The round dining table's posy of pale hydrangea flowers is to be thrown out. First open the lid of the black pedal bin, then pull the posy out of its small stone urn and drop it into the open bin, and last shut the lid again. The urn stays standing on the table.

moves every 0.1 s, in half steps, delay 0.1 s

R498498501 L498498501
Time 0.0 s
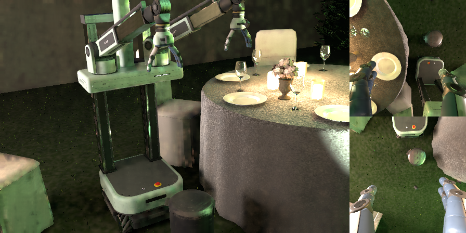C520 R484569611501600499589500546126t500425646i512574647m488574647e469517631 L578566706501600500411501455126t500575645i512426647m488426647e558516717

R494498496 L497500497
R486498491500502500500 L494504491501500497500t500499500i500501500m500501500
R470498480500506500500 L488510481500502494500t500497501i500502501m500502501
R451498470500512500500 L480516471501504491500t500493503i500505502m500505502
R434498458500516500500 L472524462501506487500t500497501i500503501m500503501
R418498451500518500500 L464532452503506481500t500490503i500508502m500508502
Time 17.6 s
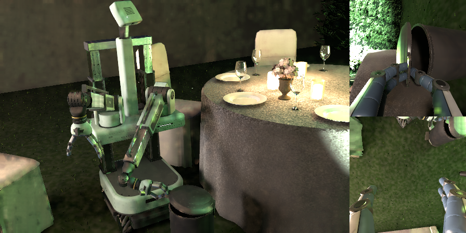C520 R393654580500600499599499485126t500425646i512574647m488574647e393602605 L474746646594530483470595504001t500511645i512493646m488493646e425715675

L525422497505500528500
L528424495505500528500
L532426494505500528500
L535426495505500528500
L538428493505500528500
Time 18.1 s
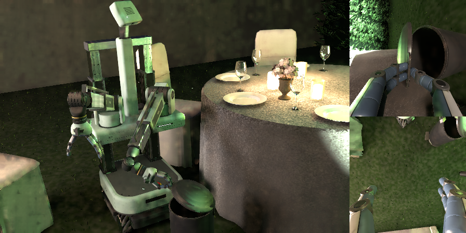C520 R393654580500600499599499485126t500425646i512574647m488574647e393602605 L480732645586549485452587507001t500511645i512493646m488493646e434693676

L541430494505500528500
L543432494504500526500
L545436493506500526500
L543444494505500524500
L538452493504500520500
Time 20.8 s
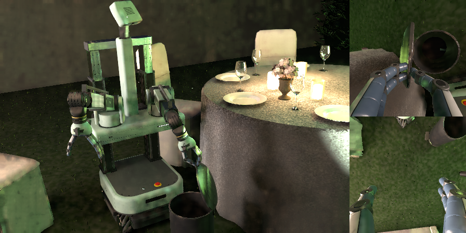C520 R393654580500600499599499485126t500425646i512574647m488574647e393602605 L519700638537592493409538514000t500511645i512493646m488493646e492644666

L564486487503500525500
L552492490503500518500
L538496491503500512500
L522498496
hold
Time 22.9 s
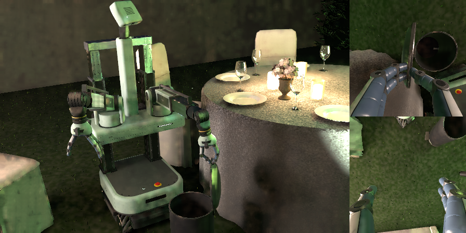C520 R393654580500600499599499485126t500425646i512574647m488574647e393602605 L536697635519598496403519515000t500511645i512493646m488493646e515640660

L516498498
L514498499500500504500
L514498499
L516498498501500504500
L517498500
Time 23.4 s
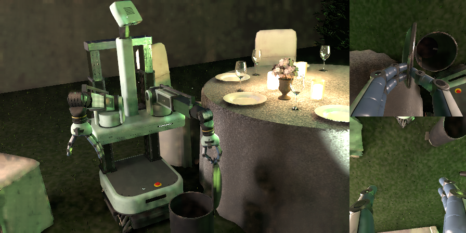C520 R393654580500600499599499485126t500425646i512574647m488574647e393602605 L539697635516599496403517515000t500511645i512493646m488493646e518639659

L517498500501500504500
L516498498
L496498501500500500500
hold
hold
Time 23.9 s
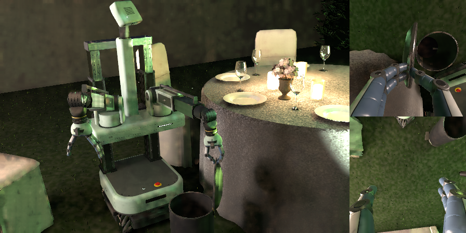C520 R393654580500600499599499485126t500425646i512574647m488574647e393602605 L540697634515599497402515516000t500511645i512493646m488493646e520639658

hold
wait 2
L503498501
L506498500501500502500
L513498499
L514498499
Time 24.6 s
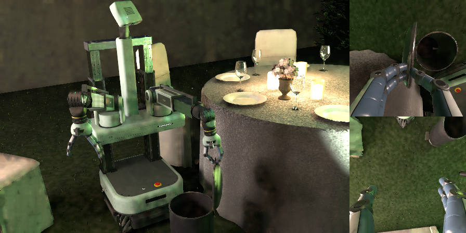C520 R393654580500600499599499485126t500425646i512574647m488574647e393602605 L541697634515599497402515516000t500511645i512493646m488493646e521639658

L516500498499500503500
L516500498500500504500
L516500498
L516500498501500504500
L516500498501500504500
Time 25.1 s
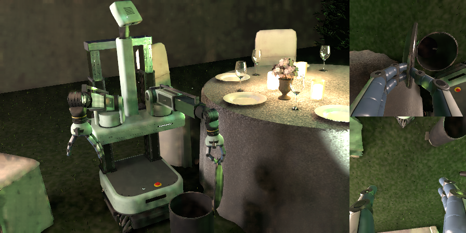C520 R393654580500600499599499485126t500425646i512574647m488574647e393602605 L543697634513599497402513516000t500510645i512493646m488493646e524639657

L516500498
L516500498501500504500
L500496500500500500500
L498498501
hold
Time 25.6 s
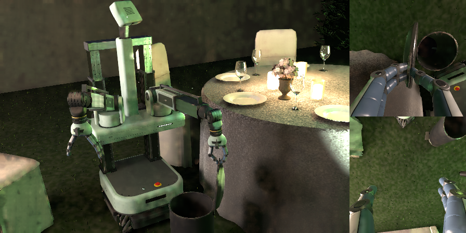C520 R393654580500600499599499485126t500425646i512574647m488574647e393602605 L545697633511599498402511516000t500511645i512494646m488493646e526639657

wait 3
Li500506498
L500500500t500496499i500503499m500503499
Lt500501500i500500499m500499500
Lt500503500i500498500m500498500
Lt500505500i500496500m500496500
Lt500512500i500486500m500486500
Lt500515500i500483500m500484500
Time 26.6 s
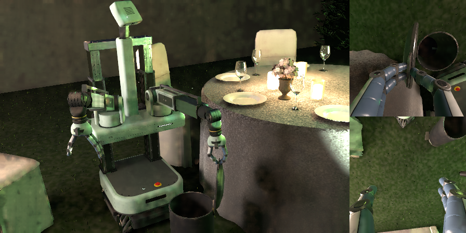C520 R393654580500600499599499485126t500425646i512574647m488574647e393602605 L545698633511599497402512516007t500515645i512490646m488490646e526639657

Lt500510500
Li500493500
Lm500497500
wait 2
L499492503
L499482503
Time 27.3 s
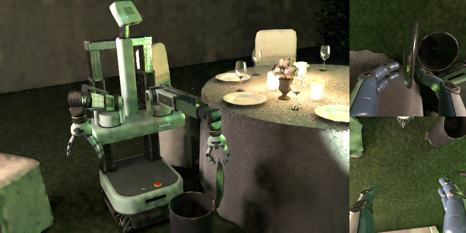C520 R393654580500600499599499485126t500425646i512574647m488574647e393602605 L545698633511599497402512516034t500527645i512475646m488475646e526639657

L500466504
L500450506
L502430510
L504414516498498501500
L506396521497496499500
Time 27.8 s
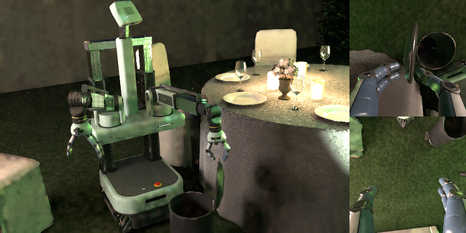C520 R393654580500600499599499485126t500425646i512574647m488574647e393602605 L545689635511599497402512516034t500527645i512475646m488475646e526631658

L509386529494492496500i500499500m500499500
L514380535491488493500
L516376541488482492500t500503500i500496500m500497500
L521378548486478491500i500497500m500497500
L526380554482474488500t500506500i500494500m500494500
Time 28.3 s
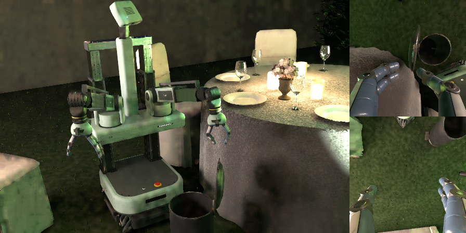C520 R393654580500600499599499485126t500425646i512574647m488574647e393602605 L547667641515599493402516508038t500528645i512473646m488473646e526612667

L530386559480472487500t500506500i500495500m500494500
L534392564477470486500t500506500i500494500m500494500
L537398565477468486500t500507500i500493500m500493500
L537404567476466484500i500494500m500494500
L539410571476464484500t500510500i500490500m500490500
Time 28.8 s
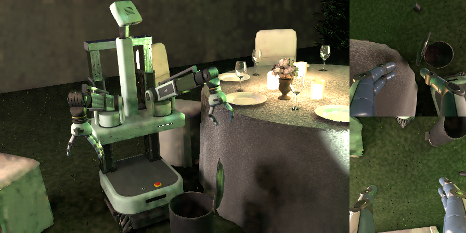C520 R393654580500600499599499485126t500425646i512574647m488574647e393602605 L553645652527595483404524486055t500537645i512465646m488465647e524597683

L540414572474464483500t500505500i500494500m500494500
L543418575474462483500t500511500i500488500m500489500
L548422576473462481500t500505500i500495500m500495500
L550426577474462483500t500513500i500488500m500488500
L551430579473462481500t500505500i500495500m500495500
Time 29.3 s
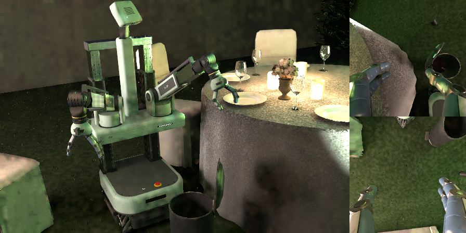C520 R393654580500600499599499485126t500425646i512574647m488574647e393602605 L561629667543587475415530458077t500548645i512453647m488453647e523589699

L552434581474462483500t500513500i500487500m500487500
L552436582473462481500t500504500i500496500m500496500
L555440584474462483500t500512501i500488500m500487500
L556442585473462481500t500503500i500497500m500497500
L558444587474462483500t500510500i500489500m500489500
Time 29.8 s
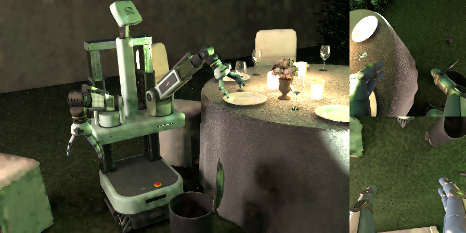C520 R393654580500600499599499485126t500425646i512574647m488574647e393602605 L573615685561575474435529430108t500563646i512438647m488438647e522585714

L559448588475462482500t500503499i500497499m500497499
L562452590475464482500t500509500i500490500m500490500
L564454591475464482500t500504500i500496500m500496500
L566458594476466484500t500507500i500493500m500493500
L568462595476466484500
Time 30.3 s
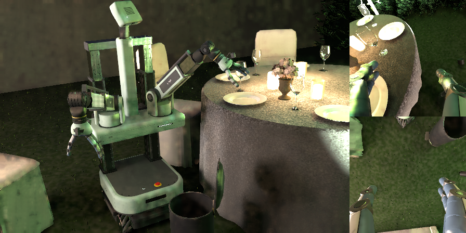C520 R393654580500600499599499485126t500425646i512574647m488574647e393602605 L583607701574564478455523414125t500571646i512429647m488429647e525583727

L569464597478468483500
L572466598479468485500
L572468600479470485500
L575472601481472486500
L576476605482474488500
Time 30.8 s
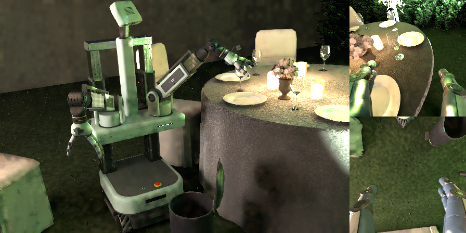C520 R393654580500600499599499485126t500425646i512574647m488574647e393602605 L597600720584553486476512404126t500575645i512426647m488426647e531584739

L580480608484476487500
L581482610485478489500
L582486609487480490500
L583490611488484492500
L583492611491486493500
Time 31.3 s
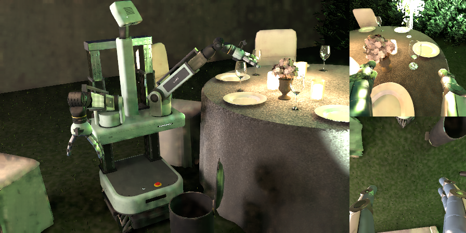C520 R393654580500600499599499485126t500425646i512574647m488574647e393602605 L612596741589546494492503400126t500575646i512426647m488426647e542584752

L583496611493490494500
L579498606496492495500
L574502600
L566504590
L557506578
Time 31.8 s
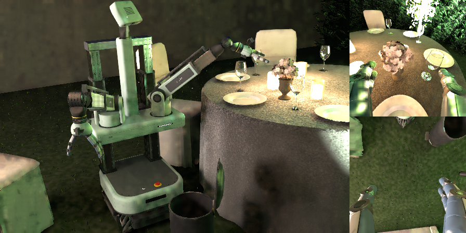C520 R393654580500600499599499485126t500425646i512574647m488574647e393602605 L628596762590543497497499400126t500575646i512426647m488426647e554584767

L548506565
L536504546
L525502531
hold
L506500509
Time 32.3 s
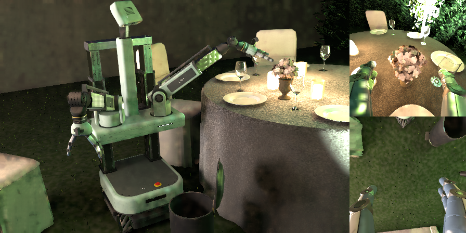C520 R393654580500600499599499485126t500425646i512574647m488574647e393602605 L636597773591542498498499400126t500575646i512426647m488426647e561585774

hold
L501498502
hold
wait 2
L504500499
L510504498
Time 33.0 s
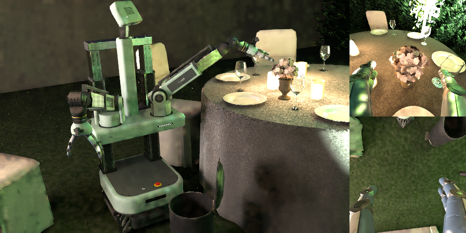C520 R393654580500600499599499485126t500425646i512574647m488574647e393602605 L636597774591542498498499400126t500575646i512426647m488426647e561585775

L521508498
L529512497
L538516498
L544518497
L548520496
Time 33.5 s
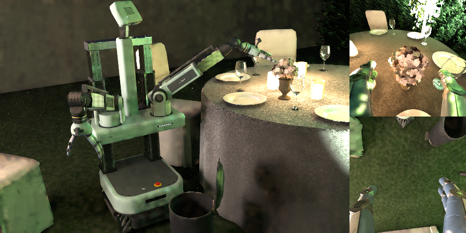C520 R393654580500600499599499485126t500425646i512574647m488574647e393602605 L641600774591542498498499400126t500575646i512426647m488426647e566587775

L550520495
L552522494
L552522496
L552522496
L551522497
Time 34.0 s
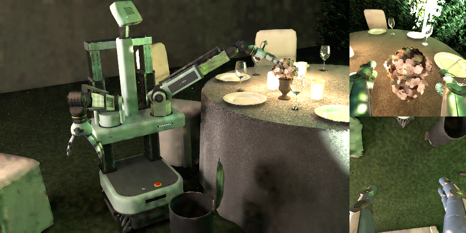C520 R393654580500600499599499485126t500425646i512574647m488574647e393602605 L651604773591542498498499400126t500575646i512426647m488426647e576590774

L548520496
L542518496
L533514496499498498500
L523508497
L512504497
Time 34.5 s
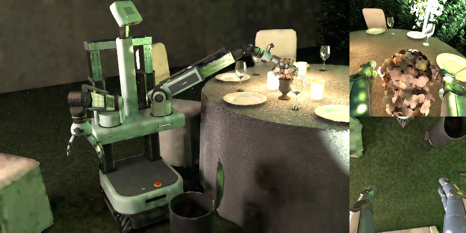C520 R393654580500600499599499485126t500425646i512574647m488574647e393602605 L660608773591542498498499400126t500575646i512426647m488426647e583593773

hold
hold
hold
Lt500495500i500505500m500505500
hold
Lt500495500
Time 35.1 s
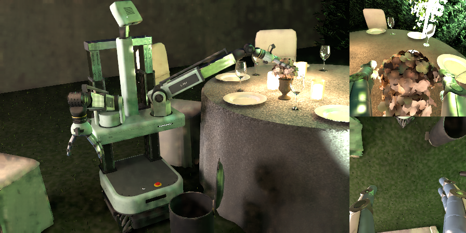C520 R393654580500600499599499485126t500425646i512574647m488574647e393602605 L661609772591542498499499400124t500571646i512430647m488430647e584593773

Lt500496500i500504500m500503500
Li500504500m500504500
Lt500497500i500504500
Lt500497499i500504499m500503499
Li500504499m500503499
Lt500497500i500504500m500504500
Lt500497500i500505500m500505500
Lt500497500i500505500m500505500
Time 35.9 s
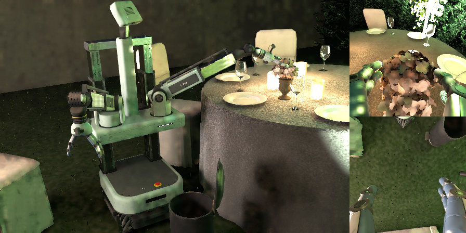C520 R393654580500600499599499485126t500425646i512574647m488574647e393602605 L661609772591542498499499400107t500563645i512440647m488439647e584593773

Lt500497500i500505500m500505500
Lt500497500i500505500m500505500
Lt500497500i500505500m500505500
Lt500496500i500505500m500505500
Lt500496500i500505500m500505500
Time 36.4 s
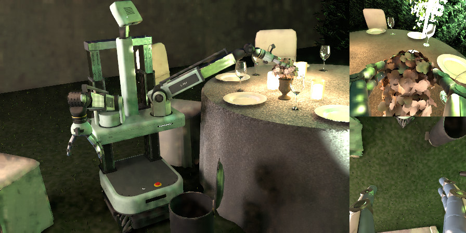C520 R393654580500600499599499485126t500425646i512574647m488574647e393602605 L661609772591542498499499400094t500558645i512448646m488446647e584593773

Lt500496500i500505500m500505500
Lt500496500i500505500m500505500
Lt500496500i500505500m500505500
Lt500501500i500505500m500501500
Li500505500
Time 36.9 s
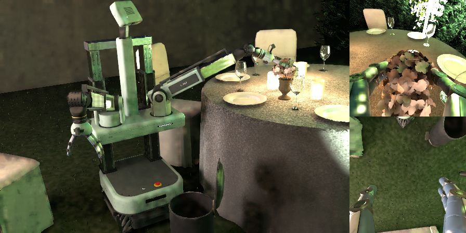C520 R393654580500600499599499485126t500425646i512574647m488574647e393602605 L661608772591542499499499400085t500554645i512455646m488449646e584593773

Li500505500
Li500505500
Lt500498500i500501500m500501500
Lt500492500i500502500m500504500
Lt500488501i500505500m500507501
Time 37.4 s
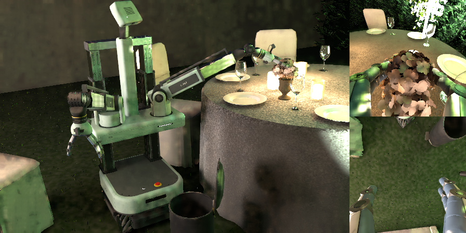C520 R393654580500600499599499485126t500425646i512574647m488574647e393602605 L661609772591542498499499400084t500555645i512458646m488450646e584593773

Lt500483500i500511499m500512500
Lt500480499i500517498m500515500
hold
Lt500481499i500520498m500516500
L502498499i500520497m500515499
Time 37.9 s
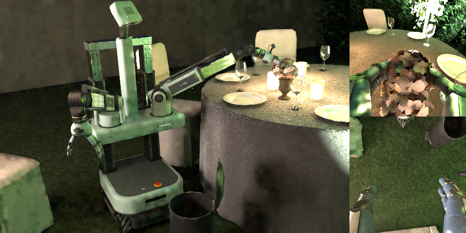C520 R393654580500600499599499485126t500425646i512574647m488574647e393602605 L661608772591542499499499400078t500550645i512457647m488453647e584593773

L502494499
L502488499
L502482499
L500478500t500481499i500520497m500511500
L500476500
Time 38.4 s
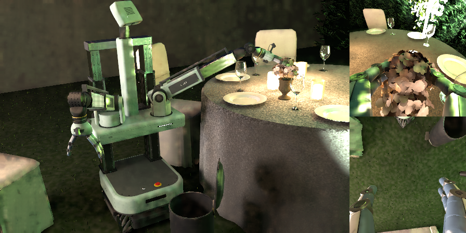C520 R393654580500600499599499485126t500425646i512574647m488574647e393602605 L661607772591542498499499400077t500550645i512457647m488455646e584591773

L498474501
L498474501
L498478501
L500484500
hold
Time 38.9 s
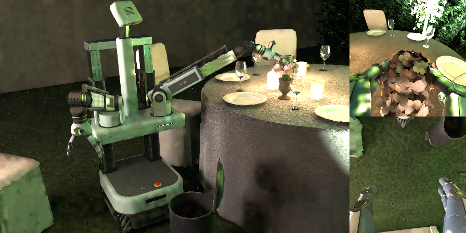C520 R393654580500600499599499485126t500425646i512574647m488574647e393602605 L661603772591542498499499400077t500550645i512457647m488455646e584588773

L499494498
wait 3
L498496501
L498492501
L498488501
L497482499
